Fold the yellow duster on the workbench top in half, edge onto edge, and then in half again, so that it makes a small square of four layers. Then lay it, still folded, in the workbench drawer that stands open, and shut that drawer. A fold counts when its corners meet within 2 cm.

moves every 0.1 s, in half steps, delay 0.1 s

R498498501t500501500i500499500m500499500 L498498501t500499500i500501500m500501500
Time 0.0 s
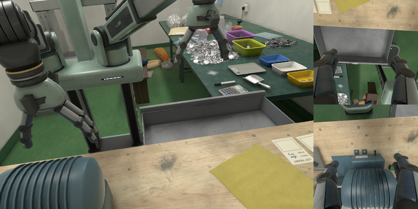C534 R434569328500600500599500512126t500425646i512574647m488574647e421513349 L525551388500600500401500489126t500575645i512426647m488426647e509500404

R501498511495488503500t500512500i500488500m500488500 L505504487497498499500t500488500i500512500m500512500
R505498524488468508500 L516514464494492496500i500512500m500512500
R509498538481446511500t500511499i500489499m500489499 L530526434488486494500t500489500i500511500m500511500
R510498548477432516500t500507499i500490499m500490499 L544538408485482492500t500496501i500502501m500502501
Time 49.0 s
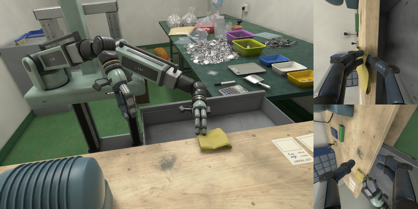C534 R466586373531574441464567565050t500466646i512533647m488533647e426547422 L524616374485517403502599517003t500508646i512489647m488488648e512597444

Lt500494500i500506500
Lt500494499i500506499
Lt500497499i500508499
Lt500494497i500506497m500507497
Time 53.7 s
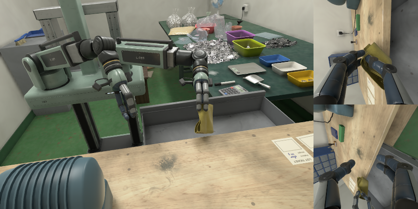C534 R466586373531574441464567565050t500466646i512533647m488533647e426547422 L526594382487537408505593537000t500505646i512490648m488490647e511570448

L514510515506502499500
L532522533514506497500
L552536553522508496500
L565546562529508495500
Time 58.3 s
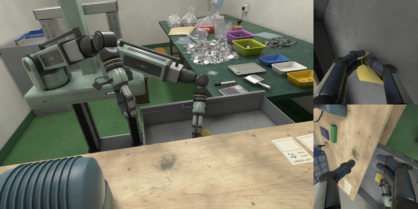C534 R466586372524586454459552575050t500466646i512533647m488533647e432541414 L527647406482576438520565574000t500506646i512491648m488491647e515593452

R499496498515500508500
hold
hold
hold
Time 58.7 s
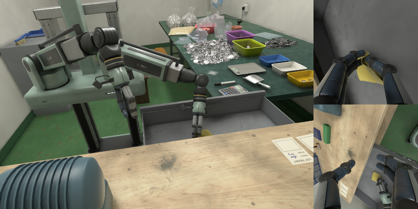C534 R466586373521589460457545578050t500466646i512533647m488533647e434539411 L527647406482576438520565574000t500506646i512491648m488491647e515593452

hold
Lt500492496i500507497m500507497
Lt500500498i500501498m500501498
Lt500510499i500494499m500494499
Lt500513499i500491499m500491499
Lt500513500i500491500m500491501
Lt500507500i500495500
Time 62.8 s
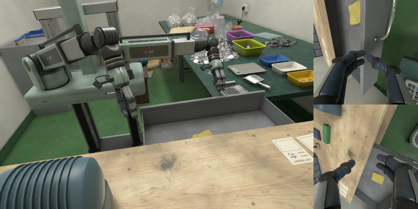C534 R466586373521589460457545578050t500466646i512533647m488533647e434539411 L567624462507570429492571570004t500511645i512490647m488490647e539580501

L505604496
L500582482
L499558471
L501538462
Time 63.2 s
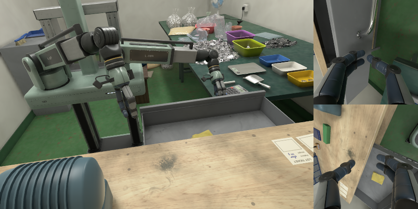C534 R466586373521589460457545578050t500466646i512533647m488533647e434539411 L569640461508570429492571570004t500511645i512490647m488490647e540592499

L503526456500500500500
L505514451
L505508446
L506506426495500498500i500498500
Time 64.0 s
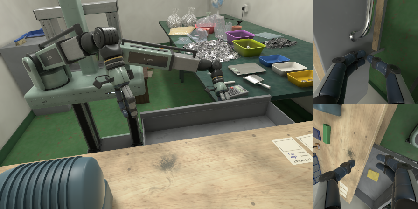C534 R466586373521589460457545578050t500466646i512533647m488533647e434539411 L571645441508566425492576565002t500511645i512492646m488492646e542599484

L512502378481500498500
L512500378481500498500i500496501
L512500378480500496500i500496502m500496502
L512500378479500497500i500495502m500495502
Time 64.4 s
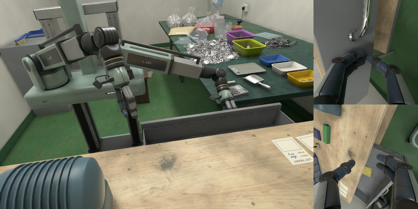C534 R466586373521589460457545578050t500466646i512533647m488533647e434539411 L573646422509557419493582557002t500511645i512492645m488492646e544603472

L513500380479500497500
L510500384484500499500m500494502
L511498390488500499500i500494502
L510496393m500494502
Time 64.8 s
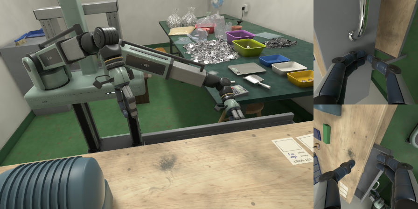C534 R466586373521589460457545578050t500466646i512533647m488533647e434539411 L575646403510548413494587548003t500511645i512491646m488491646e546608459

L509496395i500494502
L509496395i500494502
L509496400i500495503
L508496412i500495503m500495502
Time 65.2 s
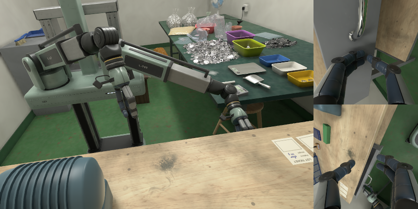C534 R466586373521589460457545578050t500466646i512533647m488533647e434539411 L577646386510547412494588546004t500511645i512490646m488490646e549609445

L507496428
L505496446m500496502
L503496461
L502496468i500497501m500498501
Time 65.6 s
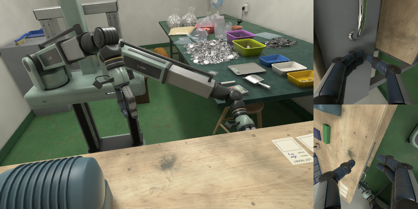C534 R466586373521589460457545578050t500466646i512533647m488533647e434539411 L578646375510547412494588546006t500511645i512488648m488488648e550609437

L501496470
L501496470i500498500m500499500
L502498472
L502498472m500499500
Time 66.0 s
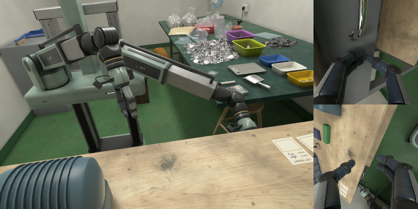C534 R466586373521589460457545578050t500466646i512533647m488533647e434539411 L579646370510547412494588546006t500511645i512489648m488488647e551609433

L502498477i500500499m500501499
L502498481i500502499m500502499
L500498487i500503499m500502499
L499498489m500501500
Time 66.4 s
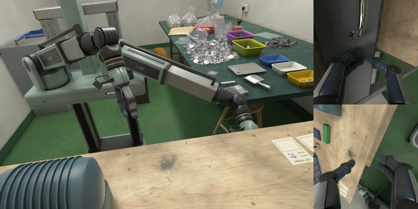C534 R466586373521589460457545578050t500466646i512533647m488533647e434539411 L579646367510547412494588546004t500511645i512490646m488490646e552609430

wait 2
Li500498501
Li500497501
Li500497502m500497502
L496500506t500512500i500482502m500483502
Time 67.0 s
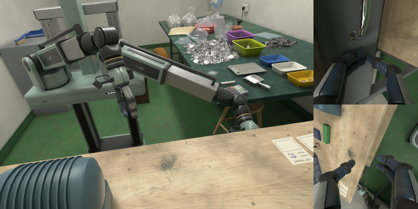C534 R466586373521589460457545578050t500466646i512533647m488533647e434539411 L580645366510546412494589546002t500511645i512492646m488492645e552609430

L493496528t500518500i500479501m500479501
L491490555i500476500m500476500
L488486581i500476499m500478500
L487478597t500506500i500491500m500491500
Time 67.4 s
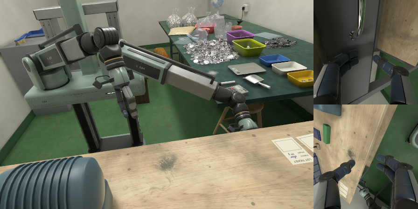C534 R466586372521589460457545578050t500466646i512533647m488533647e434539411 L579645373510547412494588546041t500528645i512469646m488469646e550608436

L486466600t500511500i500492500m500492500
L487444597
L488424590m500497500
L488410581i500499500
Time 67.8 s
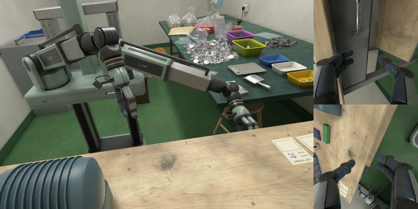C534 R466586373521589460457545578050t500466646i512533647m488533647e434539411 L577637389510547412494588546058t500538645i512462646m488462646e547602450

L489408574
L490416562
L493432550
L494452534
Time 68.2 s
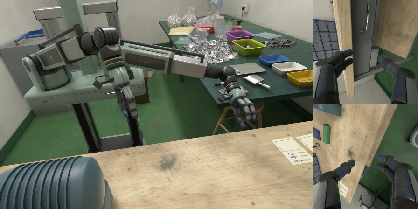C534 R466586373521589460457545578050t500466646i512533647m488533647e434539411 L576624400510547412494588546059t500539645i512462646m488462646e545590459

hold
hold
L498494501
hold
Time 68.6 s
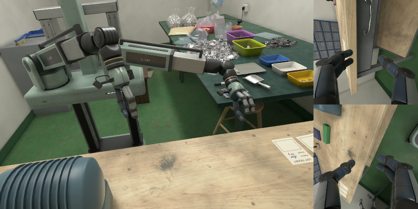C534 R466586373521589460457545578050t500466646i512533647m488533647e434539411 L575621403510547412494588546059t500539645i512462646m488462646e545588461

hold
hold
hold
hold
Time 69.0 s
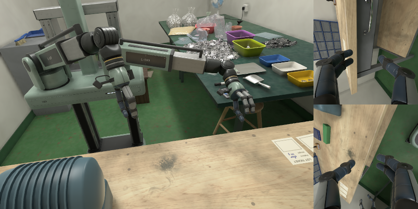C534 R466586373521589460457545578050t500466646i512533647m488533647e434539411 L575621403510547412494588546059t500539645i512462646m488462646e545587461

hold
hold
hold
hold
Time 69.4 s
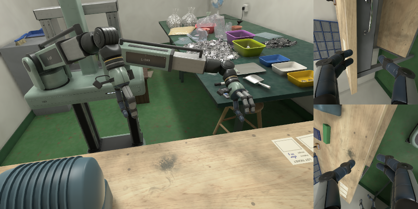C534 R466586373521589460457545578050t500466646i512533647m488533647e434539411 L575621403510547412494588546059t500539645i512462646m488462646e545587461

done
